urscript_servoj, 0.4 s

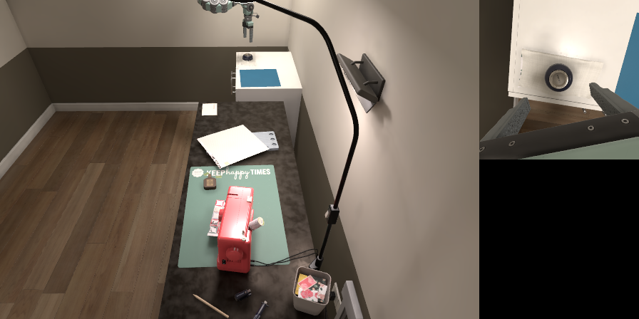R joints -6 0 28 30 60 -35 7, 475 -35 183, 0 0 -100, 40 -92 0, 110. Torso joints 592. Base. Camera 422 -2714 1148, -1 76 -65, 100 0 0
servoj([-0.1017, 0.0071, 0.4912, 0.5168, 1.0446, -0.6184, 0.1171])
rq_move(0)
set_torso([0.592])
set_base([0.000, 0.000, 0.0000])

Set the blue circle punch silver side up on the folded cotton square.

halt
